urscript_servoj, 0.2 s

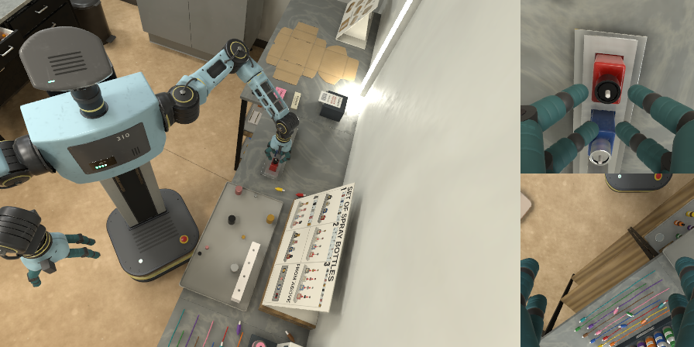R joints -20 131 45 122 132 -85 -38, 358 -201 399, 0 0 -100, 0 100 0, 112, tips 19 -66 131, 19 66 131, -19 66 131, -19 -66 131. L joints 84 123 -113 107 -95 63 -151, 191 582 91, 0 0 -100, -70 -71 0, 32, tips 18 25 131, 19 -24 131, -19 -15 129, -19 15 129. Torso joints 725. Base. Camera 711 15 1198, -37 35 -86, 51 85 13
servoj([-0.3414, 2.2808, 0.7826, 2.1210, 2.3005, -1.4767, -0.6590]) # right
rq_move(0) # right
set_thumb([0.019, -0.066, 0.131]) # right
set_index([0.019, 0.066, 0.131]) # right
set_middle([-0.019, 0.066, 0.131]) # right
set_ring([-0.019, -0.066, 0.131]) # right
servoj([1.4707, 2.1545, -1.9720, 1.8624, -1.6634, 1.0922, -2.6327]) # left
rq_move(181) # left
set_thumb([0.018, 0.025, 0.131]) # left
set_index([0.019, -0.024, 0.131]) # left
set_middle([-0.019, -0.015, 0.129]) # left
set_ring([-0.019, 0.015, 0.129]) # left
set_torso([0.725])
set_base([0.000, 0.000, 0.0000])

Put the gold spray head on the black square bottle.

servoj([-0.3410, 2.2809, 0.7830, 2.1201, 2.3012, -1.4776, -0.6595]) # right
servoj([1.4726, 2.1783, -1.9094, 1.9230, -1.6667, 1.1608, -2.5622]) # left
rq_move(114) # left
set_thumb([0.019, 0.040, 0.131]) # left
set_index([0.019, -0.039, 0.131]) # left
set_middle([-0.019, -0.038, 0.131]) # left
set_ring([-0.019, 0.037, 0.131]) # left
set_base([0.000, 0.000, -0.0002])
